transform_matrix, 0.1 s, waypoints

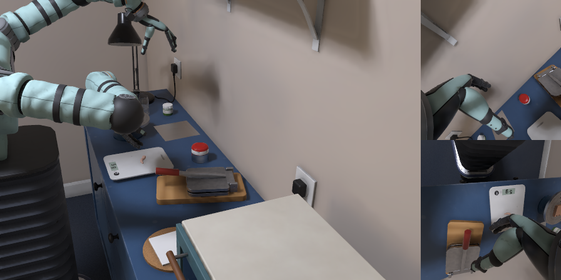R 412 -111 178, 63 -57 -53, -9 62 -78, 70, tips 13 -2 105, 18 80 105, 3 81 105. L 515 14 414, 0 0 -100, -100 0 0, 81, tips 13 10 103, 18 -89 104, 3 -89 105. Camera 167 -1284 783, 33 82 -46, 93 -37 1
right matrix: -0.768 -0.091 0.634 0.412 -0.542 0.621 -0.567 -0.111 -0.342 -0.778 -0.526 0.178; gripper: 0.070; thumb: 0.013 -0.002 0.105; index: 0.018 0.080 0.105; middle: 0.003 0.081 0.105
left matrix: 0.001 -1.000 -0.002 0.515 -1.000 -0.001 0.001 0.014 -0.001 0.002 -1.000 0.414; gripper: 0.081; thumb: 0.013 0.010 0.103; index: 0.018 -0.089 0.104; middle: 0.003 -0.089 0.105

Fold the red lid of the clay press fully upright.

right matrix: -0.768 -0.098 0.633 0.424 -0.543 0.624 -0.563 -0.122 -0.340 -0.776 -0.532 0.125; gripper: 0.046; thumb: 0.013 0.010 0.104; index: 0.018 0.069 0.105; middle: 0.003 0.069 0.105
left matrix: 0.001 -1.000 -0.001 0.515 -1.000 -0.001 0.001 0.014 -0.001 0.001 -1.000 0.414
